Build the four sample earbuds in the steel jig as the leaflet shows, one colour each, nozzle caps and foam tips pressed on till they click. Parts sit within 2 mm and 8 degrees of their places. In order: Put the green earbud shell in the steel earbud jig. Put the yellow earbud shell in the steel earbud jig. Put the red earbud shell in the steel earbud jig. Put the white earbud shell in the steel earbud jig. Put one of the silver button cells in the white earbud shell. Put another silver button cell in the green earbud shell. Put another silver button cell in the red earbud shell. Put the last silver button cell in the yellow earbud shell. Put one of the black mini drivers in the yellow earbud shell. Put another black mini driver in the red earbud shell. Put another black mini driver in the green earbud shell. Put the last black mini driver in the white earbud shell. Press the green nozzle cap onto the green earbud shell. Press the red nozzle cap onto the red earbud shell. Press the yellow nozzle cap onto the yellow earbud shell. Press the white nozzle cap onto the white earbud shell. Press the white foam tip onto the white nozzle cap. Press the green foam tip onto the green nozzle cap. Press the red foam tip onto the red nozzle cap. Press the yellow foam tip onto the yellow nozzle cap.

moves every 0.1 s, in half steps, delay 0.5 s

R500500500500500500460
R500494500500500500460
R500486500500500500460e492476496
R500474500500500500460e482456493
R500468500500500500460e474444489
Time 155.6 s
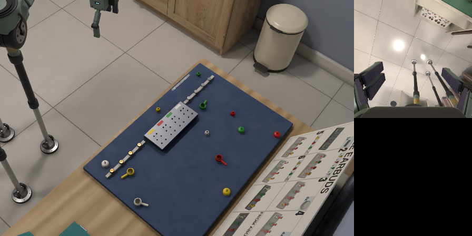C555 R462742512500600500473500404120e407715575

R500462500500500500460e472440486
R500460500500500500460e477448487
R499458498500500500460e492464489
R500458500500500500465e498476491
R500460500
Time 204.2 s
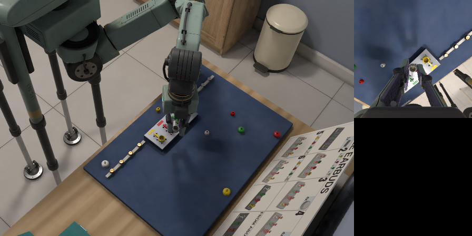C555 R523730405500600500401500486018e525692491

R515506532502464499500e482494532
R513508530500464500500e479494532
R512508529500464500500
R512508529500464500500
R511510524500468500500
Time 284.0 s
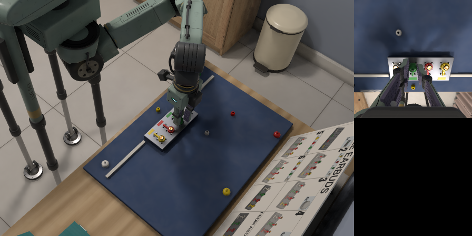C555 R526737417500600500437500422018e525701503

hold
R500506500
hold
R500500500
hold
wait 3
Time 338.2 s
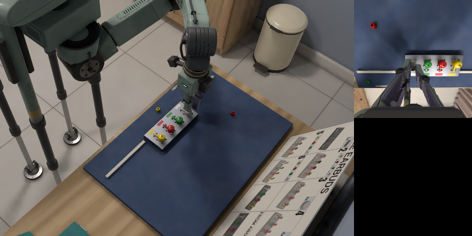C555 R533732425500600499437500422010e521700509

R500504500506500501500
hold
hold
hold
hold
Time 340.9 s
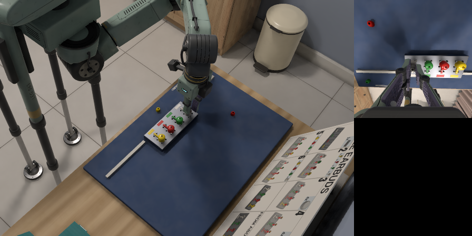C555 R532734424499600505437503422010e522699507

R500506500
hold
R500506500
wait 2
R503506500
hold
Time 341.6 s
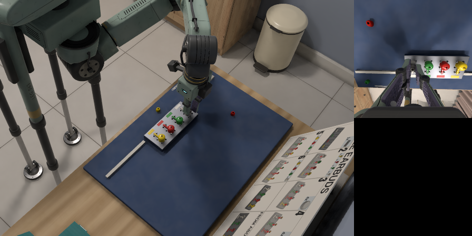C555 R532735424499600505437503422010e522699507

R500506500
R500508500
hold
R500500500
hold
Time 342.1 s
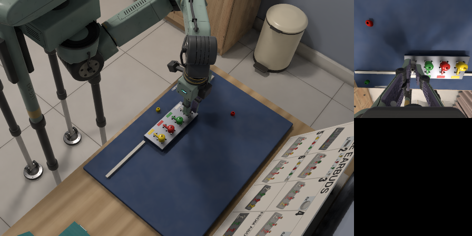C555 R532735424499600505437503422010e522699507

hold
hold
hold
hold
hold
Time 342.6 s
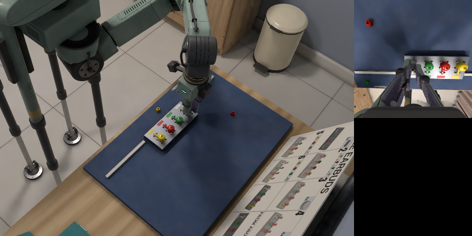C555 R532735425499600505437503422010e522699507

hold
R502498499
hold
R500498500
hold
R500498500
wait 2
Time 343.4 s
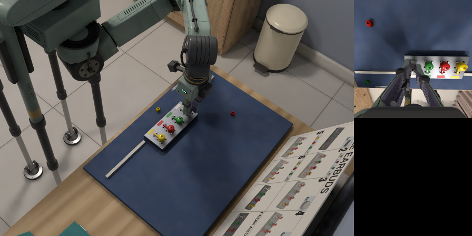C555 R532735424498600505437503422010e522699507

hold
hold
R500502500
hold
R498504501
hold
R500502500
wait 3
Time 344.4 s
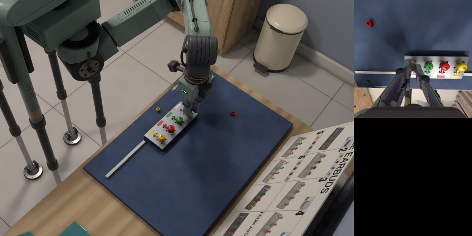C555 R532735424499600505437503422010e522699507

R500502500500500500510
hold
hold
hold
hold
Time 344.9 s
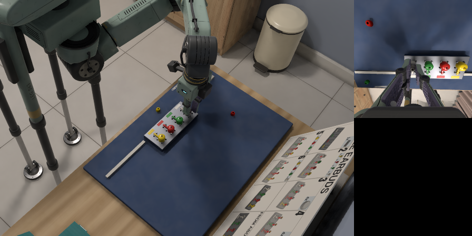C555 R532735424499600505437503422010e522700507

hold
R500484500
R500470503
R502460509499500498500
R505462519
R510466535497500500500
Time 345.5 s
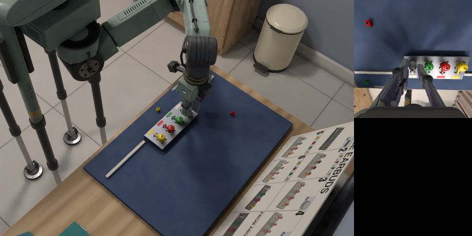C555 R532735424499600505437503422020e522700507

R512474551e474498541
R516486569e453488557
R517494581500500500500e446494565
R519504589497500500500e449512568
R522512590e440508567
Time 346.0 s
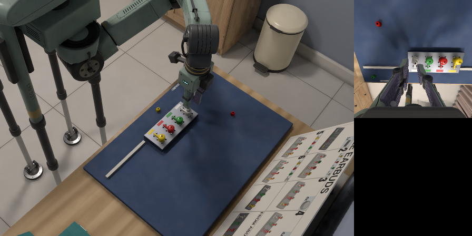C555 R533727427499600504437503422020e520697508

R519520586e441510561
R516526579500500500500e442508553
R516536569e444508546
R514542557499500498500e455516537
R509544538e475526530
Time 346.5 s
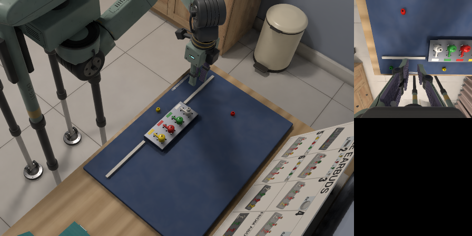C555 R537725447499600501437501422020e510698522

R504542522
R502526509
R500510503
hold
hold
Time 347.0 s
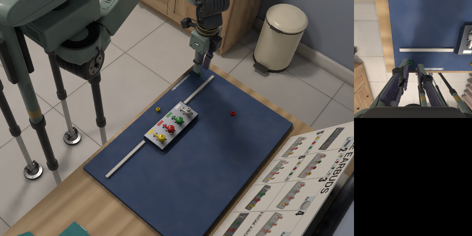C555 R541734465500600500437500422020e495701535

hold
R502502499
R502506499
R499510498
R499510498
R499510498
R500512500
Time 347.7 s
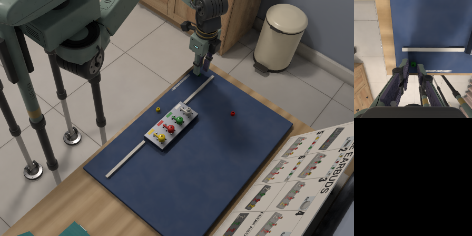C555 R542738467500600500437500422020e494705538

R500512500
R500510500
R500508500
R500508500
hold
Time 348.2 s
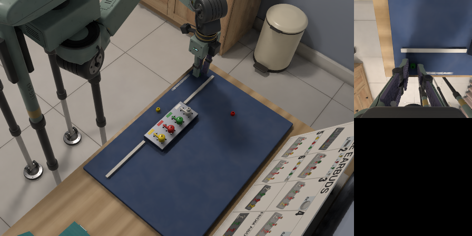C555 R542741466500600500437500422020e494706539

hold
hold
R500500500500500500488
hold
hold
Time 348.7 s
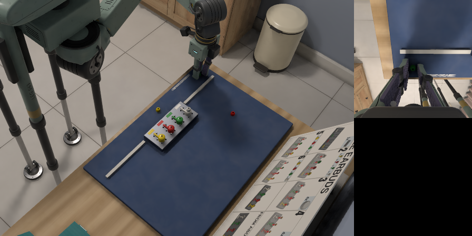C555 R542743466500600500437500422020e494707539

hold
hold
hold
R500500500500500500497
hold
hold
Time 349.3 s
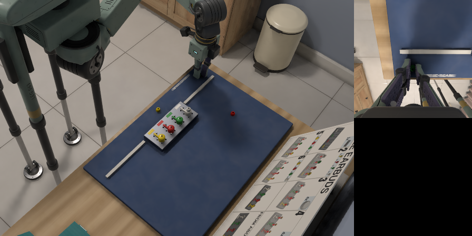C555 R542743466500600500437500422010e494707539

R499484498
R499470498
R499460496e498476491
R499458493e499472488
R495458484e503472485
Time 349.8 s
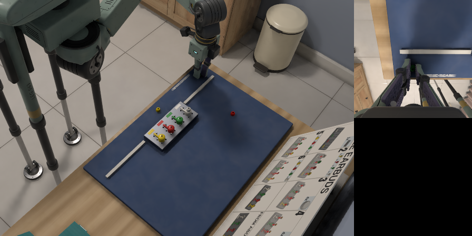C555 R542743466500600500437500422010e494707539

R492462473e511472481
R485468458e516470475
R481472444e524472469
R477480432e537484463
R477486424e549496459
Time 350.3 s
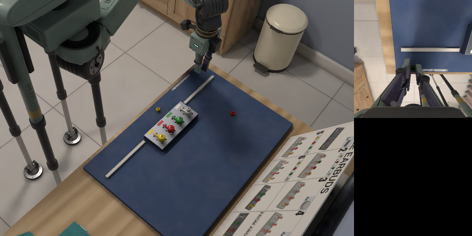C555 R541735465500600500437500422010e494703537

R476492420e557500453
R475496418e552496449
R475500418e547494446
R473502420e543492444
R477504424
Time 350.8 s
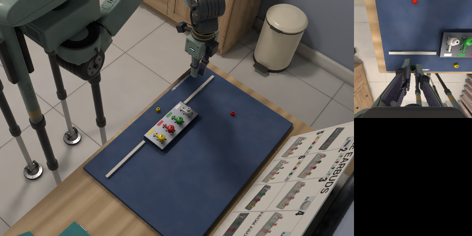C555 R537728452500600500437500422010e500696530

R478508429
R481512439
R484514449
R490514465
R493516475
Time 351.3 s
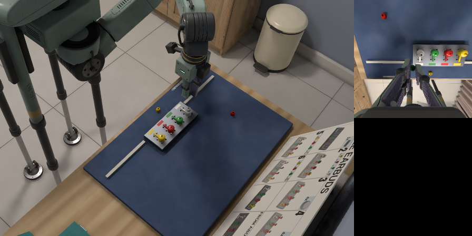C555 R530727431500600501437501422010e513695516

hold
hold
hold
hold
hold
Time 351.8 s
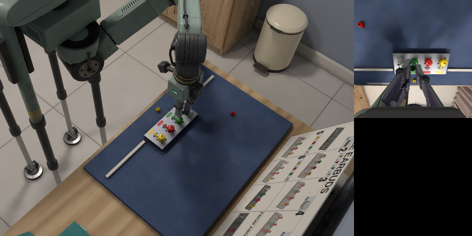C555 R526730417500600501437501422010e519692505

R500502500
R500504500501500502500e498492497
R502506499504500502500e498490491
R502504499507500502500e503492488
R500504500507500502500
R500504500
R500502500503500500500
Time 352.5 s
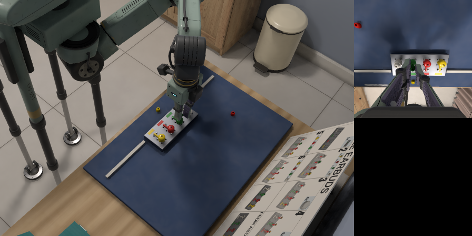C555 R526731417500600500437500422010e520692504

hold
hold
hold
hold
R500502500
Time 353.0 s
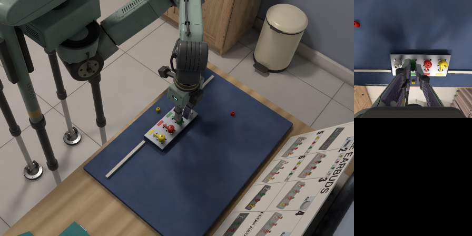C555 R526733417498600505437502422010e520690502

hold
R500502500
R500502500
R500504500
hold
R500502500
R500502500
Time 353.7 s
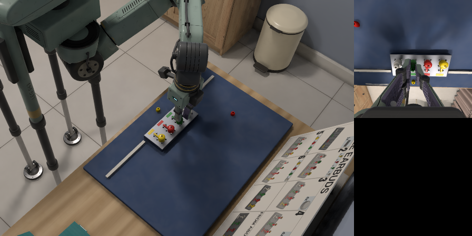C555 R526733417498600505437503422010e520690501

hold
R500502500
R500504500
hold
R500504500
hold
R500504500
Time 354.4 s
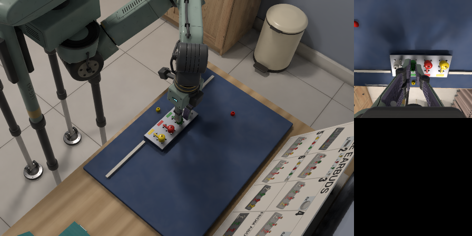C555 R526734417498600505437503422010e520691501

R500504500
R500504500
R500506500
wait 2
R500504500
R500506500
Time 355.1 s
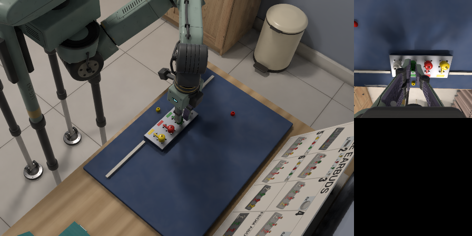C555 R526734417498600505437503422010e520691502

hold
R500506500
hold
R500506500
hold
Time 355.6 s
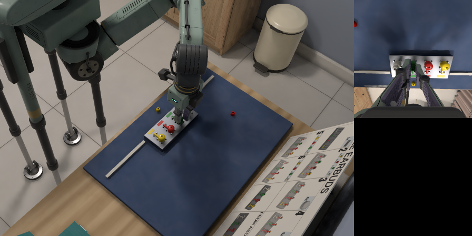C555 R526735417498600505437503422010e521691502

R500508500
hold
R500500500
hold
hold
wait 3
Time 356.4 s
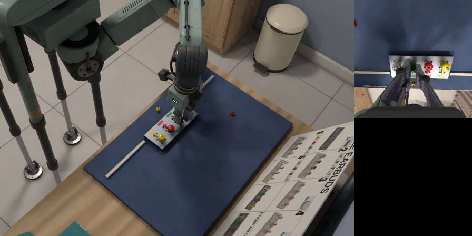C555 R526735417498600505437503422010e521691502

hold
R502500499
R502498499
R500496500
hold
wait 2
